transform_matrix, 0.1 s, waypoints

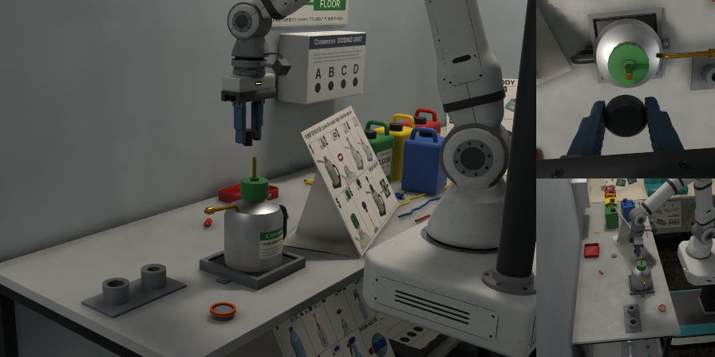R 477 130 1037, 0 0 -100, 0 100 0, 36. Base. Camera -383 1139 1309, 60 -75 -26, -78 -63 2
matrix: -1.000 0.000 -0.004 0.477 0.000 1.000 0.000 0.130 0.004 0.000 -1.000 1.037; gripper: 0.036
base: 0.000 0.000 0.000

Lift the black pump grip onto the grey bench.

matrix: -1.000 0.000 0.000 0.521 0.000 1.000 0.000 0.103 0.000 0.000 -1.000 0.984; gripper: 0.000
base: 0.000 0.000 -0.001
